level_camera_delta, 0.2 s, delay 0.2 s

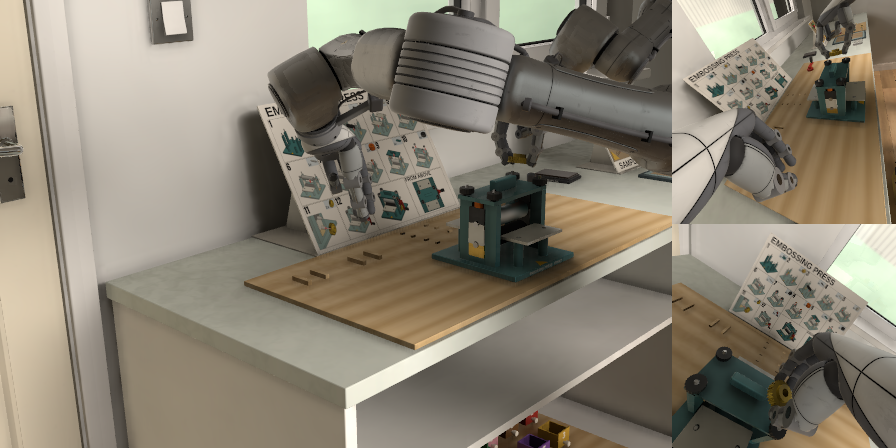R 305 335 1475, -2 100 -8, -66 5 75, 29, tips 15 28 134, 26 73 135, 7 72 135, -11 45 63. L 27 349 1229, 25 97 -2, -8 0 -100, 8, tips 17 -39 134, 26 -62 136, 7 -64 135, -11 -44 71. Base. Camera 1281, -1 29 96, 100 3 0

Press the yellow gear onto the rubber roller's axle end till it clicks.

R526504525472504522485t500510498i499494499m500495499r500501498 L537522533502477474492t501492498i499504498m500504499r500500498 B500500500
